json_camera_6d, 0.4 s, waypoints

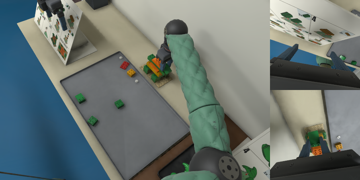R 143 -111 915, -6 53 85, -81 47 -35, 30. L -353 -312 882, -5 53 84, 70 62 -35, 110. Camera 1594, 5 -53 -84
{"right": {"position": [0.143, -0.111, 0.915], "rotation": [0.579, 0.707, -0.406, -0.813, 0.467, -0.347], "gripper": 0.030}, "left": {"position": [-0.353, -0.312, 0.882], "rotation": [0.709, -0.575, 0.408, 0.703, 0.619, -0.349], "gripper": 0.110}}

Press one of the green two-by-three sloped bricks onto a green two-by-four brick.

{"right": {"position": [0.142, -0.106, 0.922], "rotation": [0.579, 0.707, -0.406, -0.813, 0.467, -0.347], "gripper": 0.021}, "left": {"position": [-0.353, -0.312, 0.882], "rotation": [0.709, -0.575, 0.409, 0.703, 0.619, -0.349], "gripper": 0.110}}
